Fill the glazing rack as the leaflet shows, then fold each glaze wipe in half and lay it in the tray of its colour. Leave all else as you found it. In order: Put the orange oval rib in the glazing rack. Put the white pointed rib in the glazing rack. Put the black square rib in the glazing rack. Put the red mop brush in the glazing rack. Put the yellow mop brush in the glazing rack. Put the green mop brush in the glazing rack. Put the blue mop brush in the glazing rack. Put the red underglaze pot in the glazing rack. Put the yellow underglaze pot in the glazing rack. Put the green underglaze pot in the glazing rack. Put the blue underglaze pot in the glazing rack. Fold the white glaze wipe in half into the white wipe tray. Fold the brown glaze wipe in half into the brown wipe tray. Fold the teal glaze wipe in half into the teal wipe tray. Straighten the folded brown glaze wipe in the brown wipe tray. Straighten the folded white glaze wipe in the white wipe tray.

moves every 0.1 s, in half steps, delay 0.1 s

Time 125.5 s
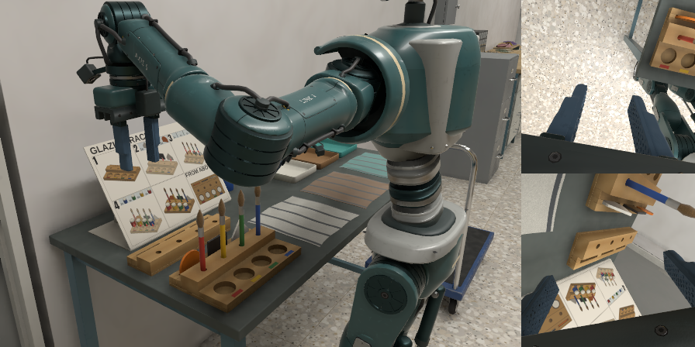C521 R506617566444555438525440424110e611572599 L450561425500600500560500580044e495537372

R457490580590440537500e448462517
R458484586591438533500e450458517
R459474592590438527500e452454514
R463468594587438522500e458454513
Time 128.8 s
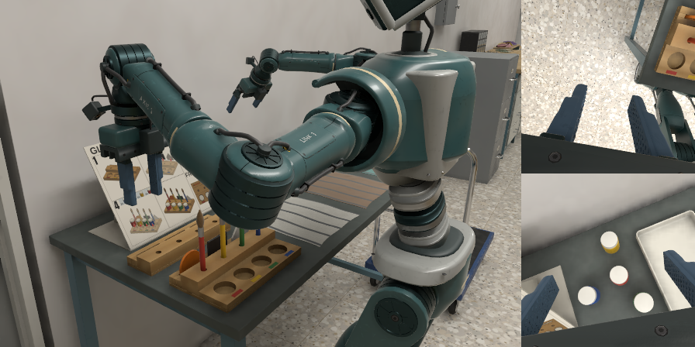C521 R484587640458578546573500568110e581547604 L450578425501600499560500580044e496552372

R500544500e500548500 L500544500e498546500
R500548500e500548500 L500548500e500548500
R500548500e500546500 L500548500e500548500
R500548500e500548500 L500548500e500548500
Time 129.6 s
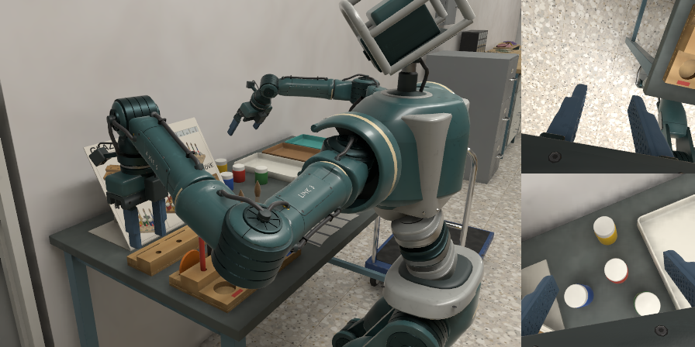C521 R484608641458578545573500568110e581569604 L450599425500600500560500580044e496574372

R500544500e500546500 L500544500e500546500
R500542500e500544500 L500542500e498546500
R500546500e500546500 L500546500e500546500
R500546500e500546500 L500546500e500544500
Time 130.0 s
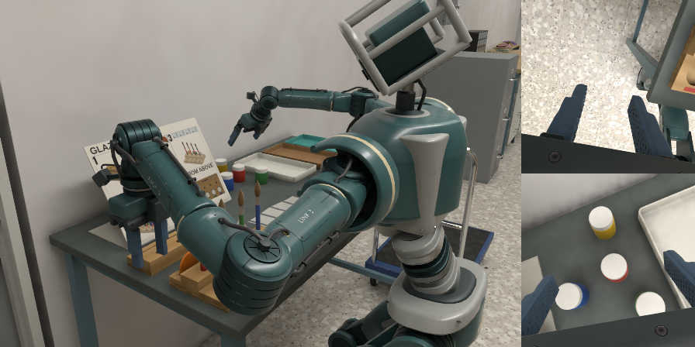C521 R484616640458578545573500568110e581576604 L450607425500600500560500580044e496581372

R500548500e500546500 L500546500e500546500
R500544500e500546500 L500544500e498546500
R500544500e500546500 L500544500e498548500
R500538500e500544500 L500538500e496546503
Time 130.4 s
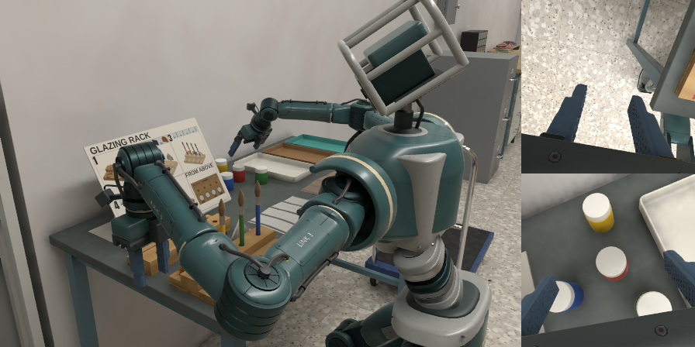C521 R484627640458578545573500568110e581589604 L450618425500600500560500580044e496593372

R500530500e500536500 L500530500e496540503
R500518500e500524500 L500520500e498526502
R500510500 L500512500e498512500
hold
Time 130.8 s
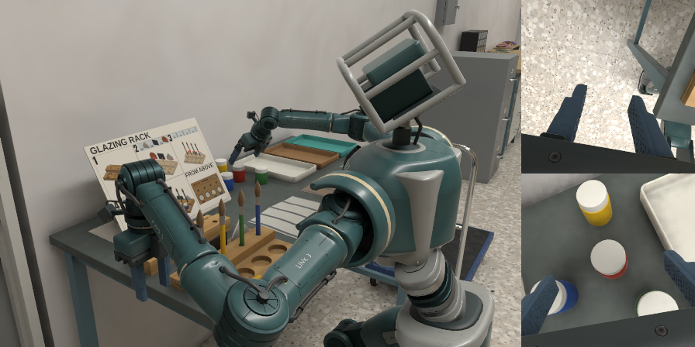C521 R484632641457578545573500568110e581594604 L450623425500600500560500580044e495599372

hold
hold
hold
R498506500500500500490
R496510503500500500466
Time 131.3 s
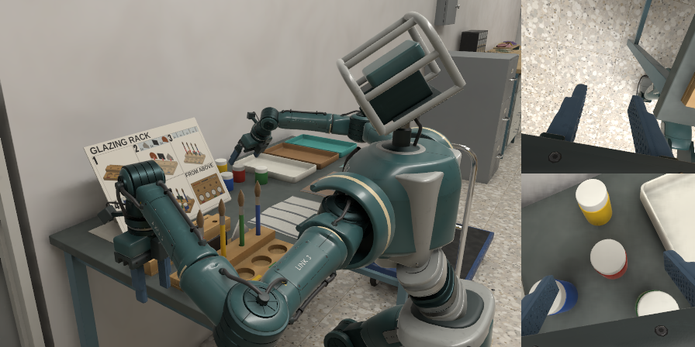C521 R484632641458578545573500568110e581594604 L450623425500600500560500580044e495599372

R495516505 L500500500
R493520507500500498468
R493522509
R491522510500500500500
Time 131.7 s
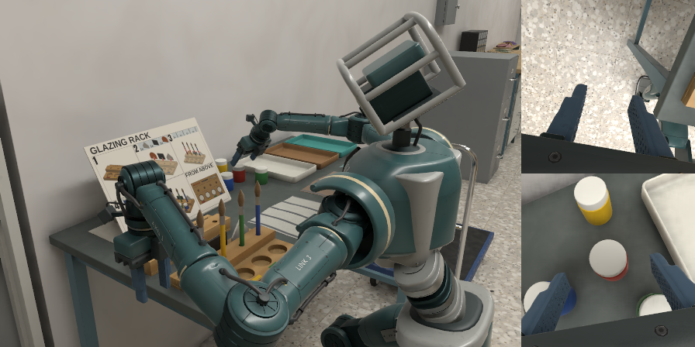C521 R483635641458579545573500568080e580595604 L450623425500600500560500580044e495599372

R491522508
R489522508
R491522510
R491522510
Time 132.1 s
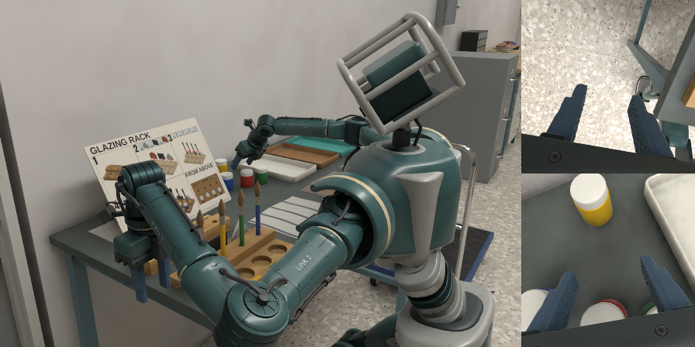C521 R481640643458579545573500568066e578598603 L450623425500600500560500580044e495599372

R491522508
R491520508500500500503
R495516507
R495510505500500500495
